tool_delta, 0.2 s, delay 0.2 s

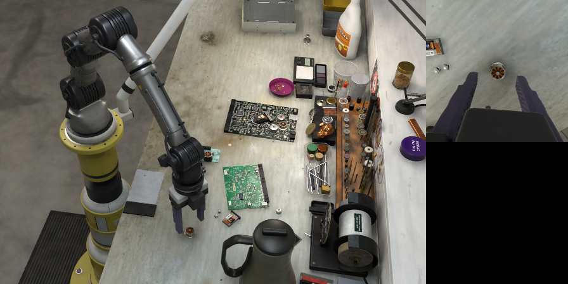R -51 1084 764, 0 100 0, -81 0 -59, 50. Camera 1132, 0 73 69, 100 0 0

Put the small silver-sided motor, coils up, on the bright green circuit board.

R500501521
